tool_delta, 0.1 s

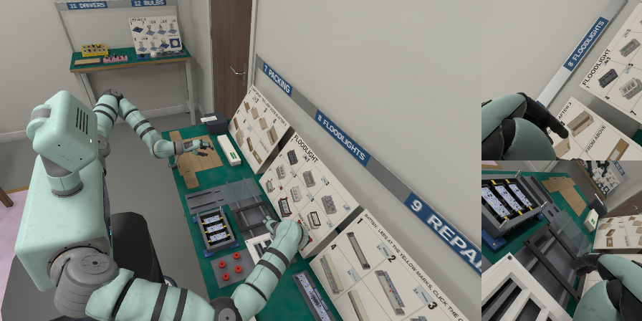R 140 833 514, 6 100 4, -32 -2 95, 81, tips 13 -26 94, 17 105 94, 3 105 95. L -112 753 888, 71 65 29, -66 75 -7, 17, tips 13 -19 104, 13 -60 106, 5 -36 62. Base. Camera 920, 3 67 74, 100 -4 0

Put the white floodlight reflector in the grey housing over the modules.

R496502525501501495500t500500500i500499500m500500500 L500500500t500500500i500501500m500500500 B500500500
